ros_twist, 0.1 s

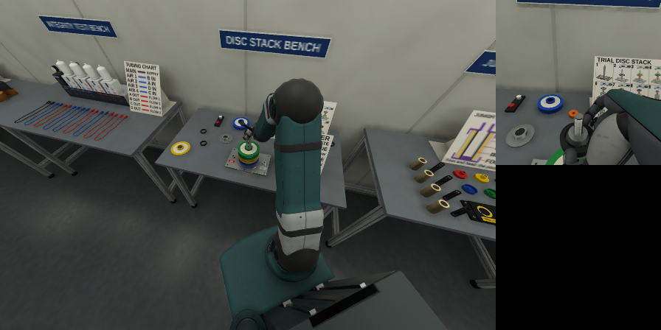R 662 -91 242, 48 38 -79, 63 -78 1, 25, tips 18 19 107, 16 74 107, 6 45 63. Base. Camera 10 147 850, 58 -21 -79, -34 -94 0

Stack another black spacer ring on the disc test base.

twist: {linear: {x: -0.008, y: -0.001, z: -0.196}, angular: {x: 0.00, y: 0.00, z: 0.00}}
gripper: {position: 0.011}
thumb: {thumb_x: 0.000, thumb_y: 0.000, thumb_z: 0.000}
index: {index_x: 0.000, index_y: 0.000, index_z: 0.000}
middle: {middle_x: 0.000, middle_y: 0.000, middle_z: 0.000}
cmd_vel: {linear: {x: 0.000, y: 0.000}, angular: {z: 0.00}}
